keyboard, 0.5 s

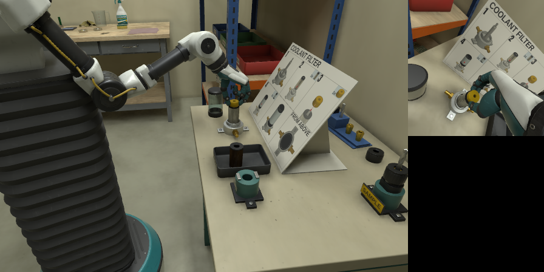R 94 375 848, -1 100 1, 98 0 19, 23, tips 14 28 124, 26 65 125, 9 66 125, -10 41 59, -21 39 53. Base. Camera 491, -1 52 86, 100 2 0

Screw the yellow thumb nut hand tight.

> d1 w1 e59 x16 thumb 2 -1 2 ring -1 1 -1 little 0 1 -1
